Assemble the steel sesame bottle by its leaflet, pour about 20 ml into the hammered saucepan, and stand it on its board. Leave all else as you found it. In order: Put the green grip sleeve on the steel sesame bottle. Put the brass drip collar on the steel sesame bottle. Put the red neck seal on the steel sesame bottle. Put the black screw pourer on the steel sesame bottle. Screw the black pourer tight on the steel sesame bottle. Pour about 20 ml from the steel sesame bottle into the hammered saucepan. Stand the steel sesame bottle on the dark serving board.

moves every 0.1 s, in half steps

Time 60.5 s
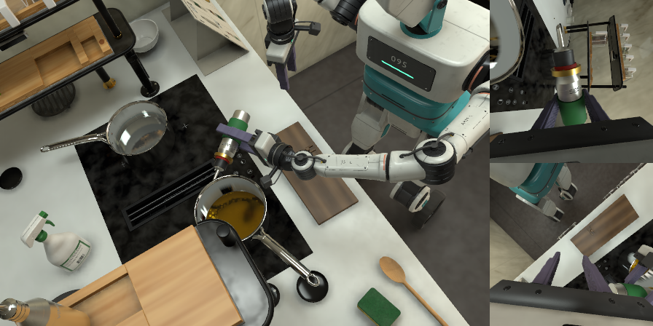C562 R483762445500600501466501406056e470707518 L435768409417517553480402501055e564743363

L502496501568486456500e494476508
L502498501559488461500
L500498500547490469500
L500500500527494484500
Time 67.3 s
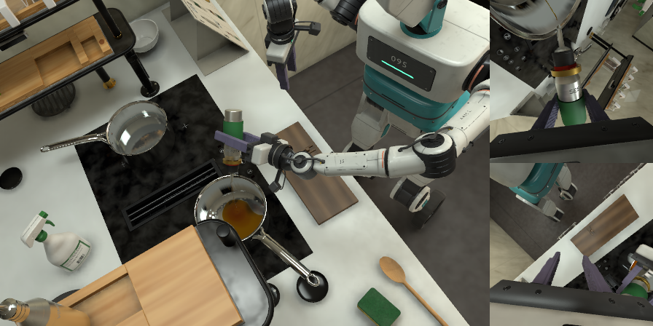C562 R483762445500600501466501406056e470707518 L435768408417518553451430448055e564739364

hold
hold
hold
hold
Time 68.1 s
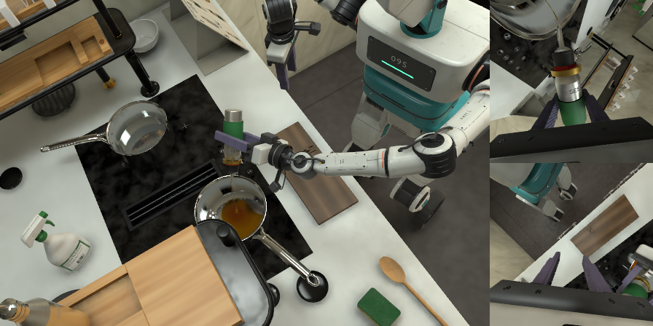C562 R483762445500600501466501406056e470707518 L435768408417518553451430448055e564739364

hold
hold
hold
hold
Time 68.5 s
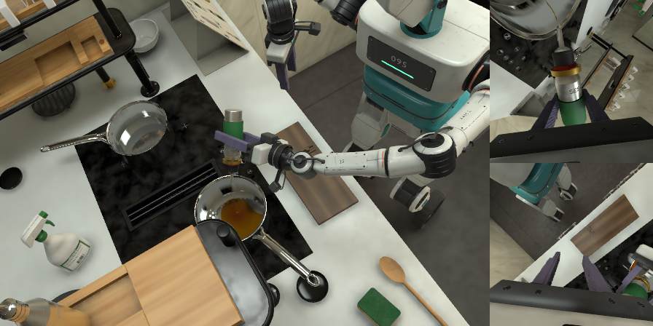C562 R483762445500600501466501406056e470707518 L435768408417518553451430448055e564739364

hold
hold
hold
hold
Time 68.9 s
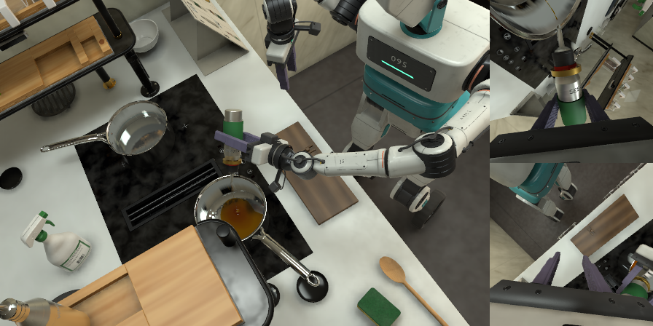C562 R483762445500600501466501406056e470707518 L435768408417518553451430448055e564739364

hold
hold
hold
L502498501497500501500
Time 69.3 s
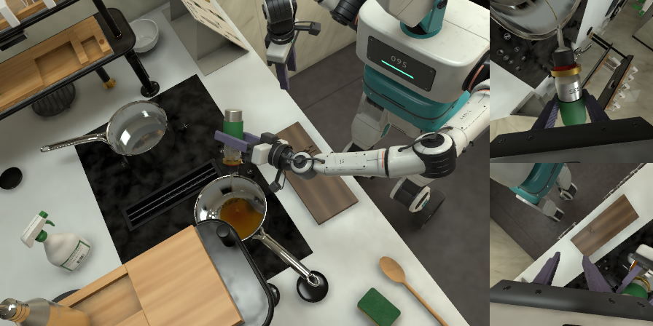C562 R483762445500600501466501406056e470707518 L435768408417518553451430448055e564739364

L502498501479504512500
L500498500460508526500
L500500500444512536500
L500498500433514542500
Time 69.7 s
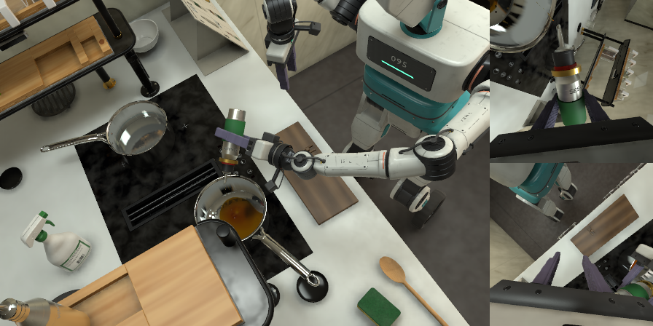C562 R483762445500600501466501406056e470707518 L436768409417518553463411472055e564741363

L500498500429514545500e502514495
L500498500432514544500
L502500501441512539500
L500498500453510531500
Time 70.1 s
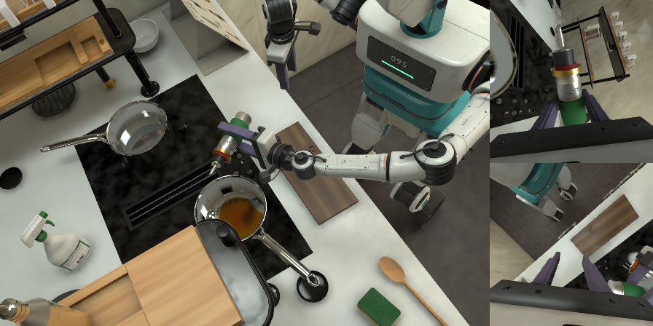C562 R483762445500600501466501406056e470707518 L436768409417517553494403523055e565745362

L500498500472506518500
hold
hold
hold
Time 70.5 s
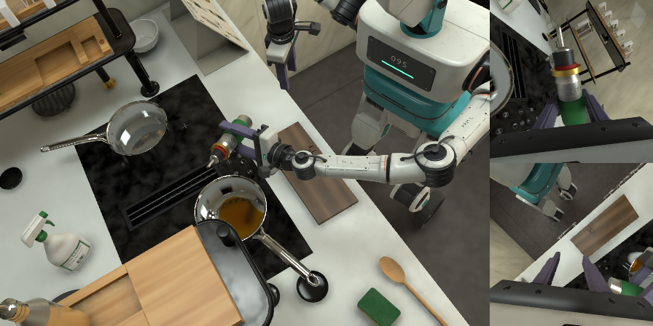C562 R483762445500600501466501406056e470707518 L436768409417517553503406535055e565746362

hold
L519502493491502505500
L540504485482504511500
L551506479476506515500
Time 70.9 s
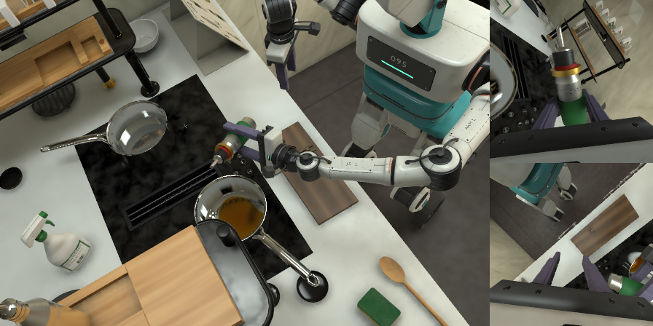C562 R483762445500600501466501406056e470707518 L438769408417518552505408539055e569746358

L556510477473506516500
L558512478472506518500
L559510476472508518500
L561510477472508518500
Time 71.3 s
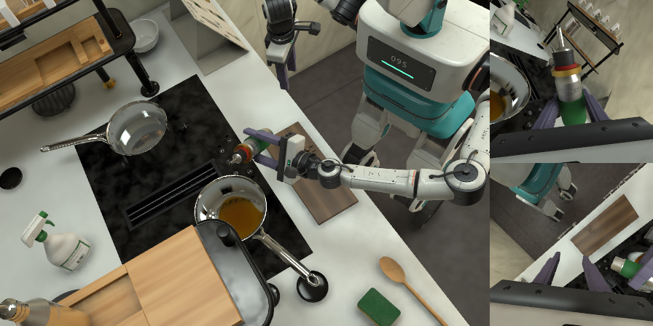C562 R483762445500600501466501406056e470707518 L452771402417517552521422559055e581749350

L560510479472508518500
L560510479472508518500e555508476
L559510476470506517500
L561510477470506517500
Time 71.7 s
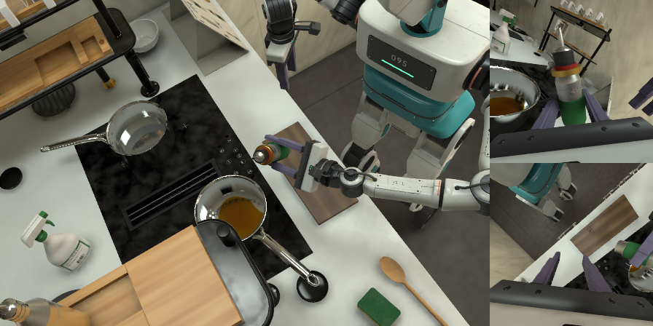C562 R483762445500600501466501406056e470707518 L465774396417517552534441573055e594751344

L561510477472508518500
L559510476472508518500
L559516476472508518500
L558524478472508518500
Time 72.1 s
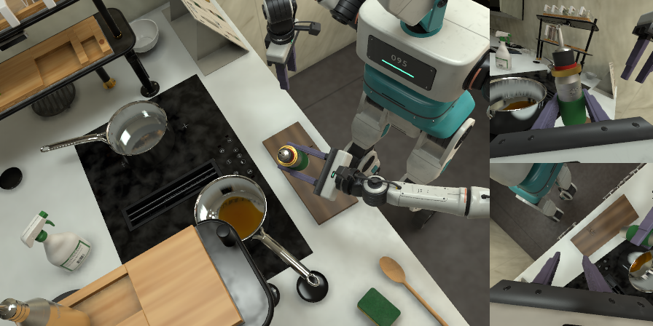C562 R483762445500600501466501406056e470707518 L479777391417517553545463582055e608756341

L558536478472508518500
L556552477472508518500
L554566478474508519500
L548568482477508516500
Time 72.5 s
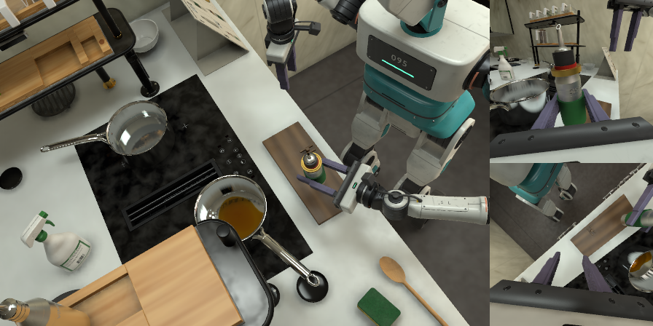C562 R483762445500600501466501406056e470707518 L491788386418517554553489584055e621767342

L540564485482506511500
L523554493489504506500
L510544498495502502500
L502530501
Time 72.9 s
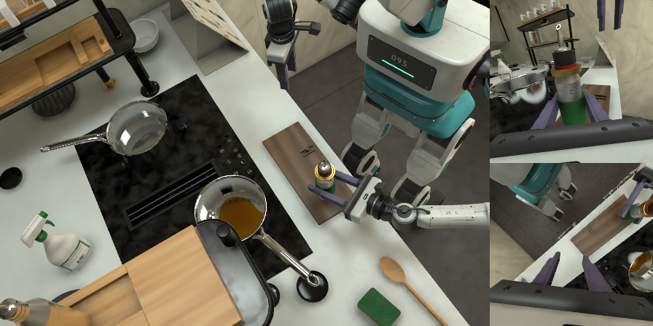C562 R483762445500600501466501406056e470707518 L497801383418517555556500583055e626776344

L500518500
L499508502
hold
hold
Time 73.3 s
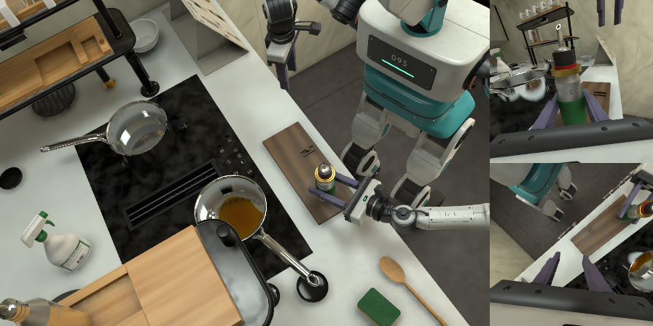C562 R483762445500600501466501406056e470707518 L497803383418517555556500583055e626777345

L500502500500500500540
L502502501500502500500
hold
hold
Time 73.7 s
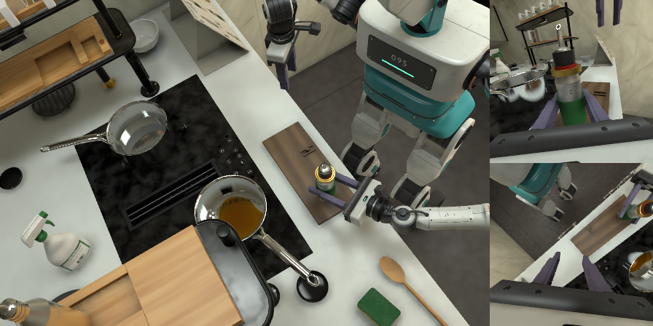C562 R483762445500600501466501406056e470707518 L497803383419517556557500582061e625777345

L500502500
hold
hold
hold
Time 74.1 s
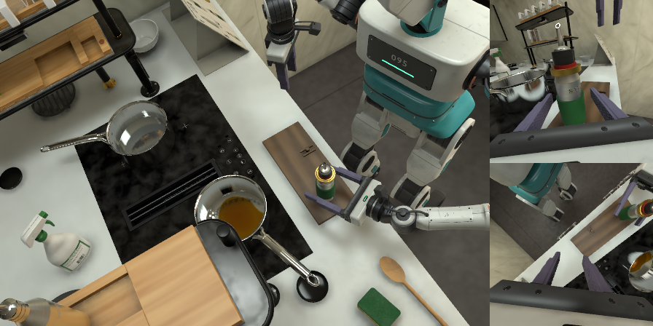C562 R483762445500600501466501406056e470707518 L497804384419517556557500582095e625777345

hold
L517496488
L536490474
L557484462
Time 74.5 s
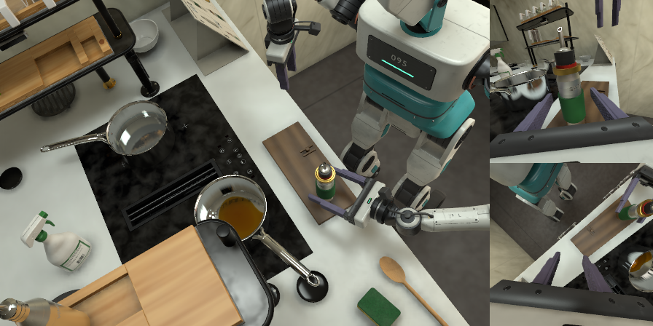C562 R483762445500600501466501406056e470707518 L501803381419517556556500583095e629776345

L570478452
L575466450
L572454453
L563450458
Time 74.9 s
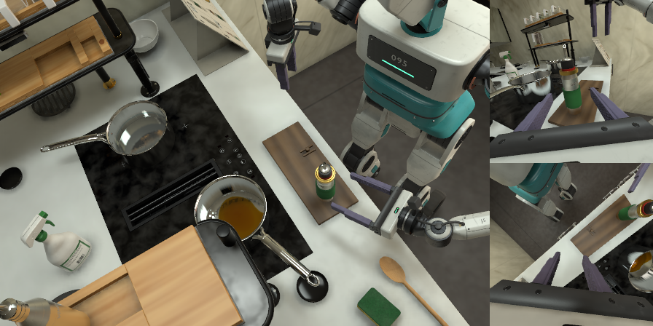C562 R483762445500600501466501406056e470707518 L517795370419517555556500583095e644770347

L551454464
L536468474
L522480486
L510490493
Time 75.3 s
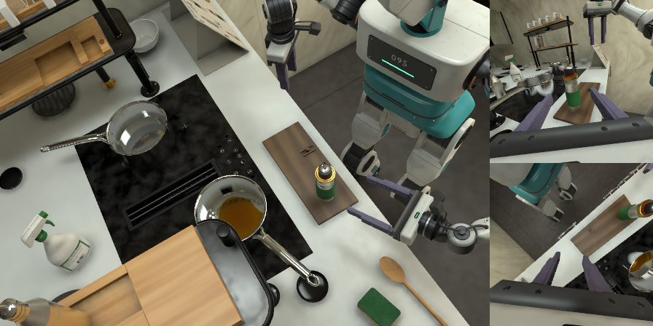C562 R483762445500600501466501406056e470707518 L525788364419517556556500583095e651766349

hold
hold
hold
hold
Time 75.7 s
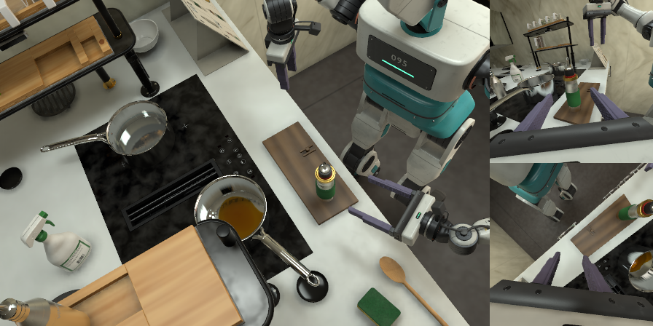C562 R483762445500600501466501406056e470707518 L525787364419517556557500582095e651765349

hold
hold
hold
hold
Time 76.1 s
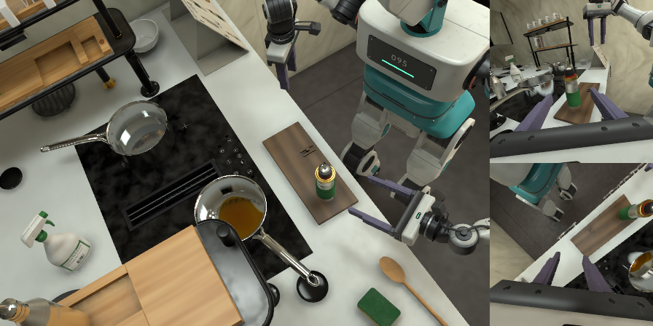C562 R483762445500600501466501406056e470707518 L525787364419517556557500582095e651765349

hold
hold
hold
hold
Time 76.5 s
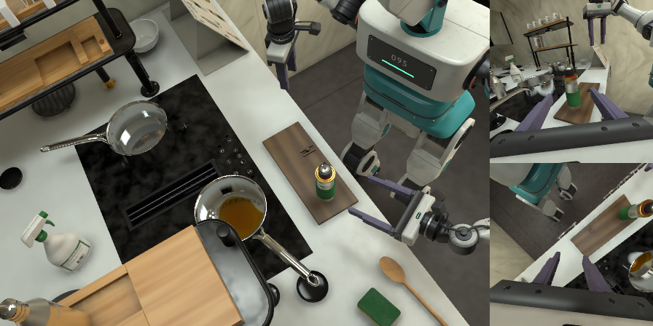C562 R483762445500600501466501406056e470707518 L525787364419517556557500582095e651765349

hold
hold
hold
hold
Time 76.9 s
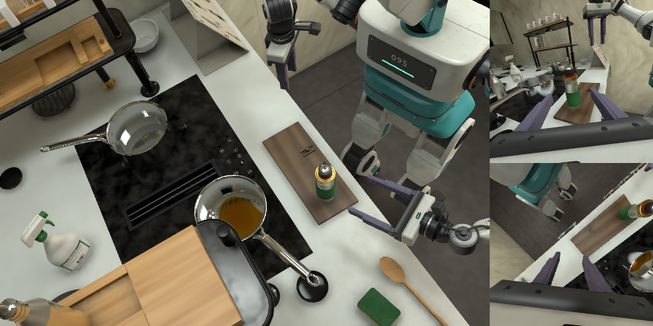C562 R483762445500600501466501406056e470707518 L525787364419517556557500582095e651765349

done
